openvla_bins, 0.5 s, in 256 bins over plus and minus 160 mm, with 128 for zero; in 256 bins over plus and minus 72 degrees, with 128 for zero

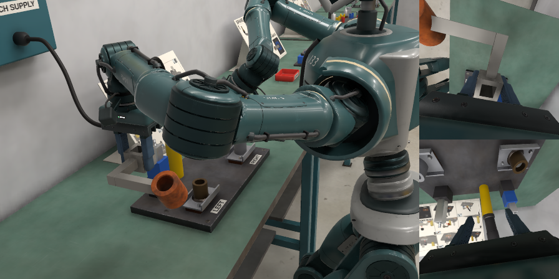R -4 -49 1041, -60 63 49, -26 43 -86, 69. L -145 45 820, 7 90 43, -90 -13 43, 45. Base. Camera 1460, -7 -90 -42

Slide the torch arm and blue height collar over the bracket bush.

77 173 108 129 140 136 161 128 128 128 128 128 128 81 128 128 128
